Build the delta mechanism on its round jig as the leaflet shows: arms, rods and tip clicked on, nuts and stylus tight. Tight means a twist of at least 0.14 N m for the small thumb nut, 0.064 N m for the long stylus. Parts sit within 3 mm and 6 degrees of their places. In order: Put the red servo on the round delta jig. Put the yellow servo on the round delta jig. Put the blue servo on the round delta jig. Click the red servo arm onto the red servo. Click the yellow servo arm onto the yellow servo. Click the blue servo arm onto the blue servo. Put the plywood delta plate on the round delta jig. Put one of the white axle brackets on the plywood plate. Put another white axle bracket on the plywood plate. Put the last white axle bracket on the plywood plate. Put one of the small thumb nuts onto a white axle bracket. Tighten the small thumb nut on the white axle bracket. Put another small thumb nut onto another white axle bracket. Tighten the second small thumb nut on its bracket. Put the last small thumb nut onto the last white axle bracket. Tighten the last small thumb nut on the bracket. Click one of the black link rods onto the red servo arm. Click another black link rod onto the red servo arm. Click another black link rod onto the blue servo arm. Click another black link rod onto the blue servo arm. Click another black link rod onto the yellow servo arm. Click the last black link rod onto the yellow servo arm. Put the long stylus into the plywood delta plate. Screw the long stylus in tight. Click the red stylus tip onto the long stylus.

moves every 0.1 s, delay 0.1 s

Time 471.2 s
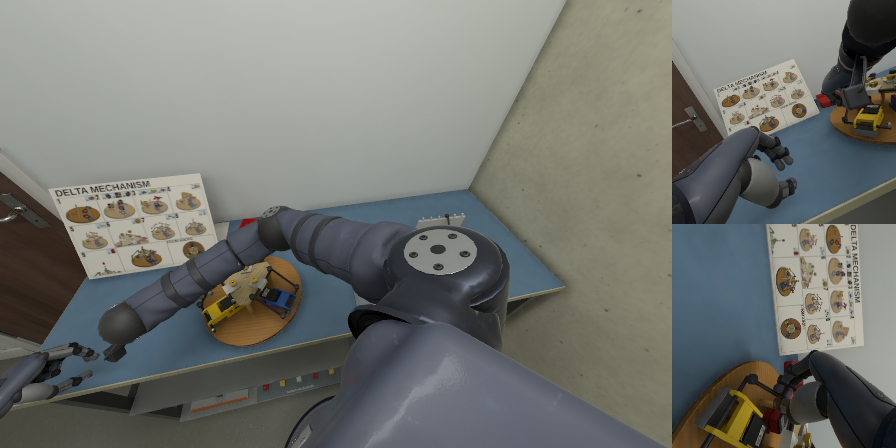C546 R408643327546580539434501575002t515539625i524556625m506556626r490541556l478541551e468586332 L361642282527588538520534408016t515469624i524438625m506437625r490460566l479461559e394600176 E445546

hold
hold
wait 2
R500501500
R500502500
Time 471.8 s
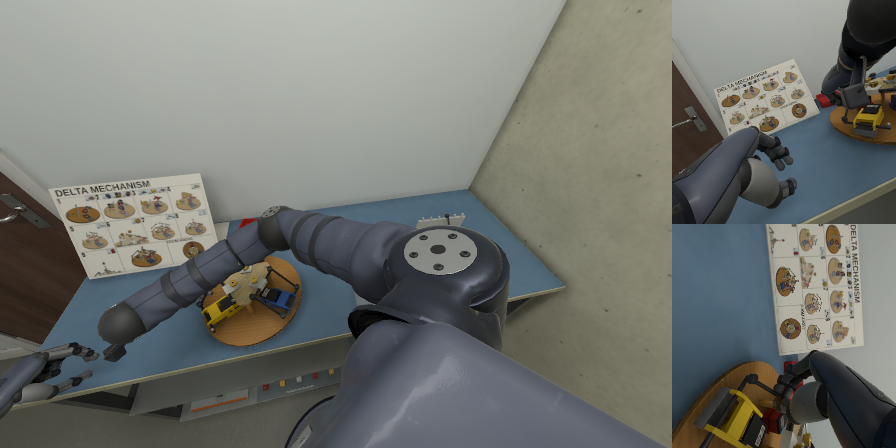C546 R408643327546580539434501575002t515539625i524556625m506556625r490542556l478541551e468586332 L361642282527588538520534408016t515469624i524438625m506437625r490460566l479461559e394600176 E445546

R501502500
R501502500t500511496r500501500
R500501500
hold
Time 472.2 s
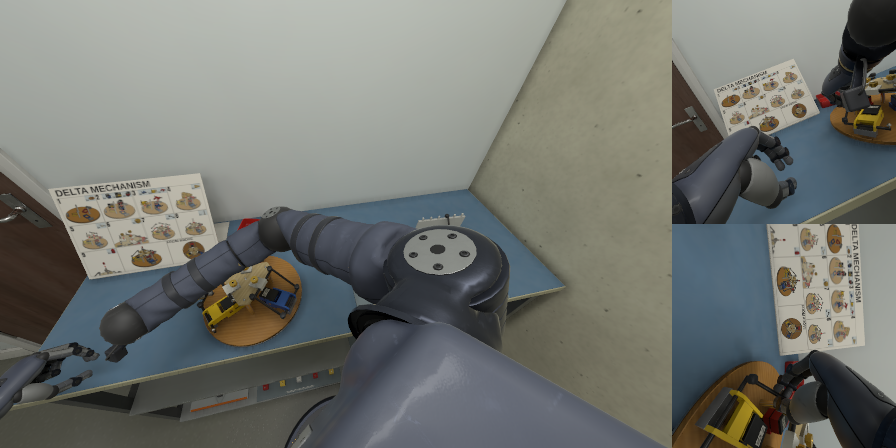C546 R408644327546580539434501575002t515539625i524556625m506556626r490542556l478541551e468587332 L361642282527588538520534408016t515469624i524438625m506437625r490460566l479461559e394600176 E445546

hold
Rt500508497i499496499m500496498
Rt500503499i500499499m500499499
Rt500499500i500501500m500501500
Rt500498500i500502500m500502500
Rt500497500i500503500m500503500
Rt500496500i500504500m500504500
Rt500495500i500504500m500504500r500499502l500500503
Rr500498506l500499503
